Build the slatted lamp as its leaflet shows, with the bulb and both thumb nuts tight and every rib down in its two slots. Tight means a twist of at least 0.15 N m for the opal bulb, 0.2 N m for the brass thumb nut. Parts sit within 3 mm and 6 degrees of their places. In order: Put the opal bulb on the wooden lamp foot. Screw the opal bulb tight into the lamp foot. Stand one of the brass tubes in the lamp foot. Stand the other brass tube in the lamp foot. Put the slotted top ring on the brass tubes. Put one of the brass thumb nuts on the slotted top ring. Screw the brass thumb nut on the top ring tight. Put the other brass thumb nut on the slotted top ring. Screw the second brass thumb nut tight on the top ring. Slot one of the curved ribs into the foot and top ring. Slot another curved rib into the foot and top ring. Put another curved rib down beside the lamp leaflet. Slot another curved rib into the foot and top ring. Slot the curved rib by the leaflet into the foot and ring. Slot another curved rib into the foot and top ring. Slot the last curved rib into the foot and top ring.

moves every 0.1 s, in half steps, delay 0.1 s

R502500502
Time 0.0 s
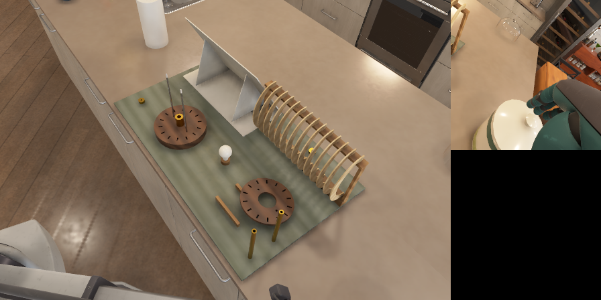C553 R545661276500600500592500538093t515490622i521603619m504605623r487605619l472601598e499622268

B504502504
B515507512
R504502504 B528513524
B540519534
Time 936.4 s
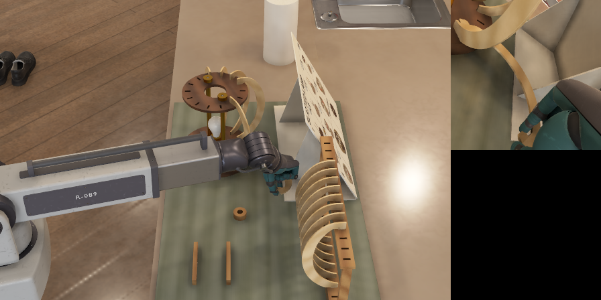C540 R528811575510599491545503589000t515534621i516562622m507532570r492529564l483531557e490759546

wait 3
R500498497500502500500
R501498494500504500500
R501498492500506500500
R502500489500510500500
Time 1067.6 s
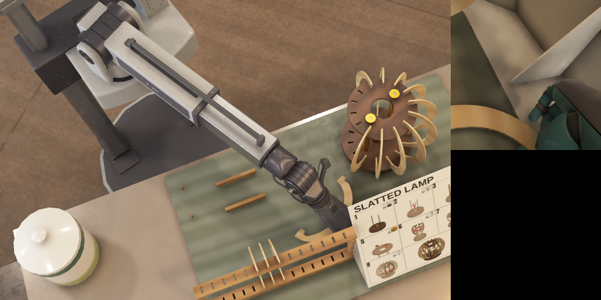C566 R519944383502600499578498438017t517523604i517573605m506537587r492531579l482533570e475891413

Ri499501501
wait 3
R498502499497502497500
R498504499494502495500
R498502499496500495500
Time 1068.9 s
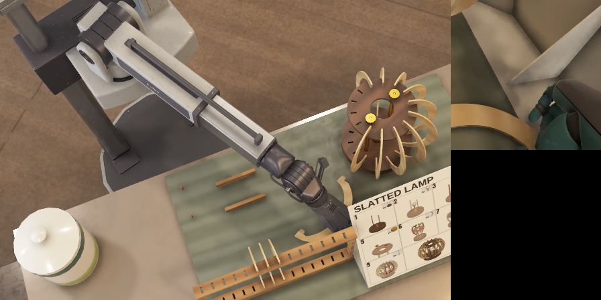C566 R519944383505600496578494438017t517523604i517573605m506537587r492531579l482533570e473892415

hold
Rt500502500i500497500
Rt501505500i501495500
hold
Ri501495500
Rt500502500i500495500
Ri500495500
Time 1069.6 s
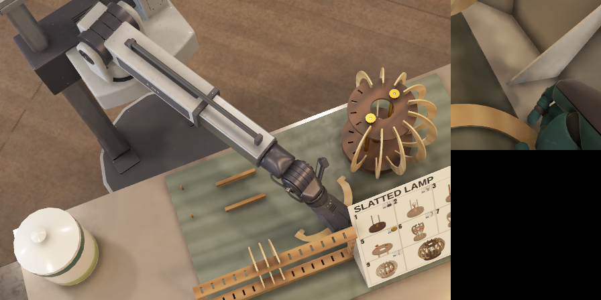C566 R519944383505600496578494438009t518528604i518567605m506537587r492531579l482533570e473892415

Rt500502500i500495500
Rt500503500i501495500
Rt500503500i501495499
Rt500500499i500499499r500500499
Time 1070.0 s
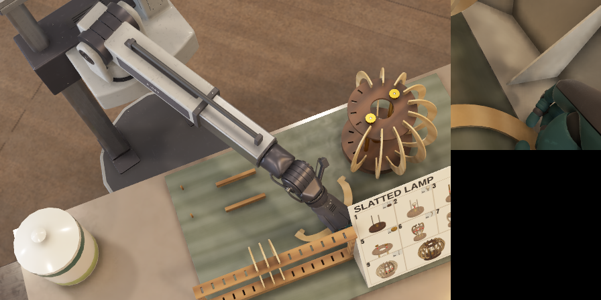C566 R518944383505600496578494438005t517530604i518563605m506537587r492531578l482533570e473892415

Rt500502498i500497498m500499497r500499496l501499498
R499500498m500498496l501499496
R499500498t501504499i501496499m500498496r500499496l502499496
Rm500498496r500499496l502499496
R499502498m500498496r500499496l501499496
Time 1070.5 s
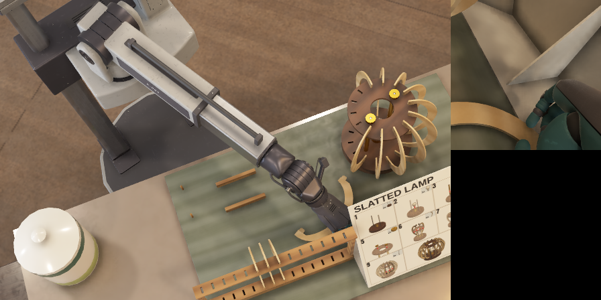C566 R518944383505600496578494438003t518530604i519563604m507535582r492530574l483531566e473892415

Rm500499496r500499496l501499496
Rm500499496r500499496l501500497
Rt499503498m500499496r500499496l501500497
Rm500499496r500499496
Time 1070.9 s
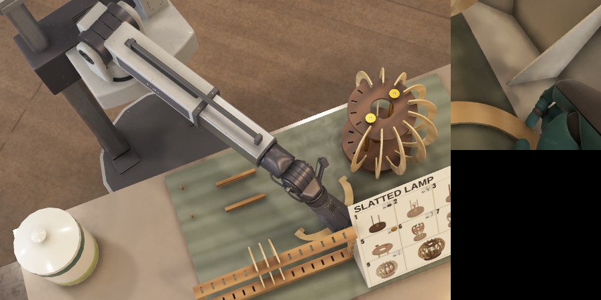C566 R518944383505600496578494438002t518531604i519563604m507533577r492529570l484531561e473892415

hold
Rm500500497r500500497l500500499
R499498498
R499492498
R499486498
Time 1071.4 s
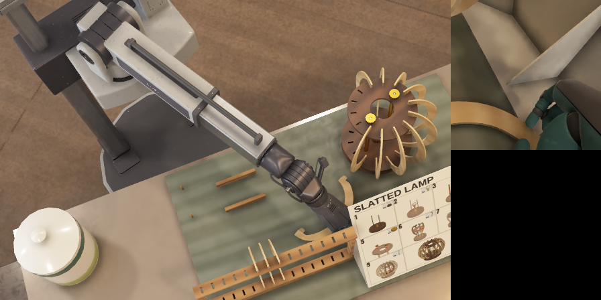C566 R518943383505600496578494438002t518531604i519564605m507533573r492529567l483530559e473892415

R499482498i501495498r500500498
R499484498
R499490498t500501499i500496498r500501498l500501501
Rt500500499m500500502r499501500l500501503
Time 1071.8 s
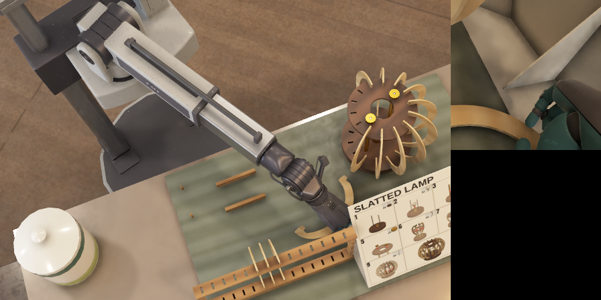C566 R519940383505600496578494438001t518532604i519564605m507533573r492529567l483530559e473889415

Rm500501503r499501501l500500504
Rm500501504r500500502
Ri500497499r500500501l501500503
hold
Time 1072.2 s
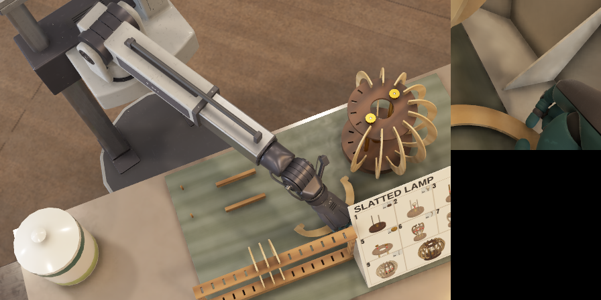C566 R519940383505600496578494438002t518531604i518563605m507533577r492529569l483531562e473889415

hold
R499492498
R499484498
R498480499
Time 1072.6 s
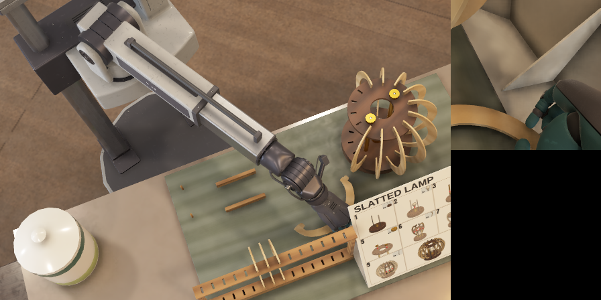C566 R519939383505600496578494438002t518531604i518563605m507533577r492530570l483531562e473888415

R497482497
R497484497
R499486496
hold
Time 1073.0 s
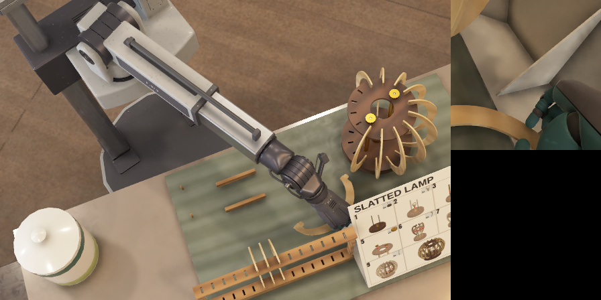C566 R518935382505600496578494438002t518531604i518563605m507533577r492530570l483531562e473885415

hold
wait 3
R494498502500502500500
R489496505499506498500
R484494509497510497500
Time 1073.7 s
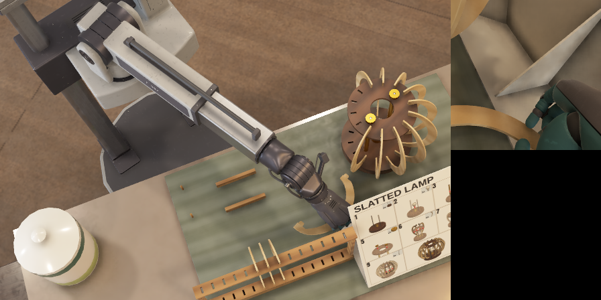C566 R518935383505600496577494437002t518531604i518563605m507533577r492530570l483531562e472884416

R479494513496514495500
R472494517496518495500
R466494520496520495500
R465494523496522495500
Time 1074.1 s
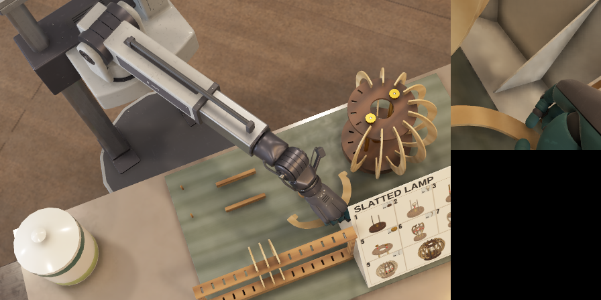C566 R512933387509599493568489428002t518531604i518563605m507533577r492530570l483531562e467885423

R468494524496522493500
R470496524496522493500
R470498526496522493500t499502500i501496498m500500501
R470500526496522495500
